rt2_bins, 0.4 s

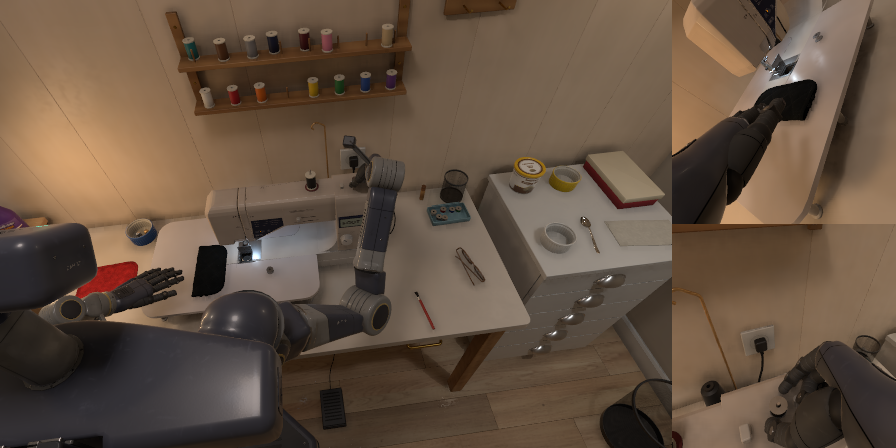R 556 -462 1053, 34 46 -82, 78 -62 -2, 16, tips 15 25 124, 15 68 125, 7 43 74, -10 40 66, -22 39 59. L 363 123 842, 15 -7 -99, -70 70 -15, 29, tips 56 -104 74, 27 -144 97, 4 -153 101, -18 -145 98, -40 -123 85. Base. Camera -173 -343 1749, 64 -5 -77, -12 -99 -4

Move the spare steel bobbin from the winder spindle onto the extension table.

0 128 128 128 128 128 128 229 128 131 128 128 125 128 128 128 128 128 128 128 128 128 128 128 128 128 128 128 128 177 128 128 128 128 128 128 128 128 128 128 128 128 128 128 128 128 128 128
